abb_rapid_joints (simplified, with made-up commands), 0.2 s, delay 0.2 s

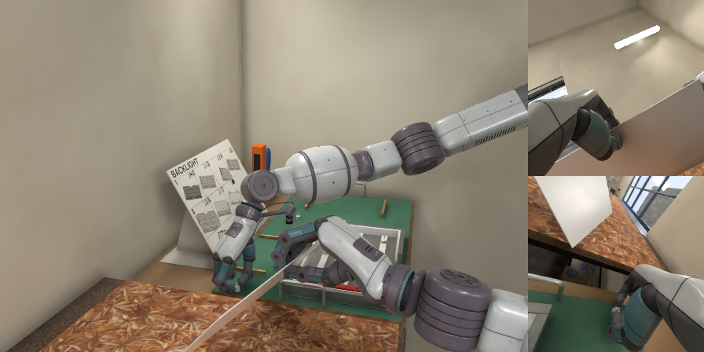R joints 73 -6 -62 36 71 -54 -38, 832 231 17, 0 0 -100, 39 92 0, 7, tips 24 39 133, 26 77 135, 9 55 92. L joints -9 49 22 109 134 -13 -79, 622 520 252, 84 -22 -50, -48 12 -87, 0, tips 21 -46 152, 30 -62 153, 5 -63 153. Torso joints 554. Base. Camera 444 1195 599, 30 -91 -28, -95 -31 -1
T_ROB_R: MoveAbsJ [72.9,-6.2,-61.6,36.4,71.3,-53.6,-38.0], v10, fine, tool0;
T_ROB_R: g_MoveTo 6.6;
T_ROB_R: Set_thumb [24.2,38.9,133.4];
T_ROB_R: Set_index [26.2,77.2,135.5];
T_ROB_R: Set_middle [8.8,54.7,92.4];
T_ROB_L: MoveAbsJ [-9.4,49.4,22.2,109.4,134.3,-13.4,-79.2], v10, fine, tool0;
T_ROB_L: g_MoveTo 0.0;
T_ROB_L: Set_thumb [21.4,-45.7,151.6];
T_ROB_L: Set_index [29.7,-62.0,153.0];
T_ROB_L: Set_middle [5.1,-63.1,152.5];
Set_torso [553.7];
Set_base [0.0,0.0,0.0];

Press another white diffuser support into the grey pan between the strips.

T_ROB_R: MoveAbsJ [72.9,-6.2,-61.6,36.4,71.4,-53.7,-38.0], v10, fine, tool0;
T_ROB_R: g_MoveTo 0.0;
T_ROB_R: Set_thumb [24.2,43.4,133.4];
T_ROB_R: Set_index [27.2,72.7,135.5];
T_ROB_R: Set_middle [8.8,54.6,92.0];
T_ROB_L: MoveAbsJ [-9.4,49.2,22.3,109.4,134.3,-13.5,-79.3], v10, fine, tool0;
T_ROB_L: Set_thumb [24.6,-69.8,142.5];
T_ROB_L: Set_index [28.9,-40.6,142.1];
T_ROB_L: Set_middle [6.4,-54.4,147.3];
Set_base [0.0,0.1,0.0];
